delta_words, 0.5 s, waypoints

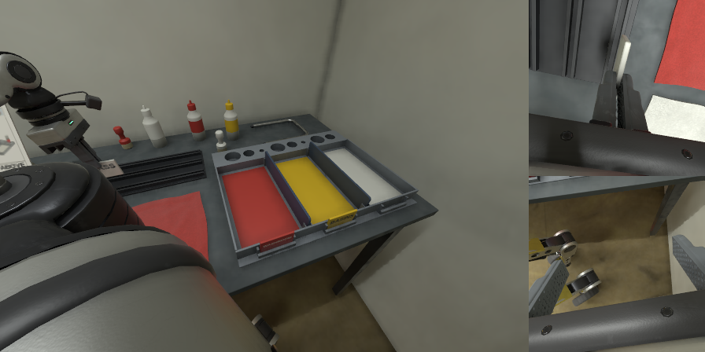R 354 178 53, -25 84 49, 89 0 45, 110. L -438 284 366, 10 99 4, 34 0 -94, 4. Base. Head 42 42. Camera 1224, 0 67 74, 100 0 0

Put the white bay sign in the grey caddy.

L right 187 up 22 near 11 tipaway 0 close 4 B500500500
